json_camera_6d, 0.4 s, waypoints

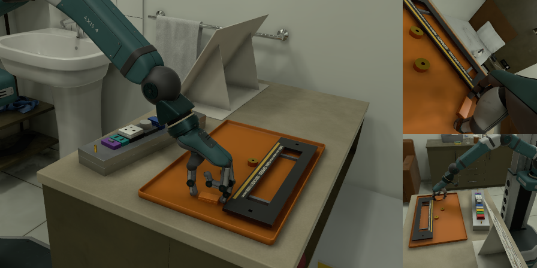R 15 120 815, -10 94 34, 94 20 -29, 30, tips 15 15 124, 15 78 126, 6 43 74. Base. Camera 475, 6 -90 -43
{"arm": {"position": [0.015, 0.120, 0.815], "rotation": [0.340, -0.290, 0.895, 0.936, 0.200, -0.290], "gripper": 0.030, "thumb": [0.015, 0.015, 0.124], "index": [0.015, 0.078, 0.126], "middle": [0.006, 0.043, 0.074]}, "base": [0.000, 0.000, 0.000]}

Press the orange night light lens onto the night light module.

{"arm": {"position": [0.014, 0.124, 0.816], "rotation": [0.340, -0.290, 0.895, 0.936, 0.201, -0.291], "gripper": 0.030, "thumb": [0.015, 0.016, 0.124], "index": [0.015, 0.078, 0.126], "middle": [0.006, 0.043, 0.074]}, "base": [0.000, 0.000, 0.000]}
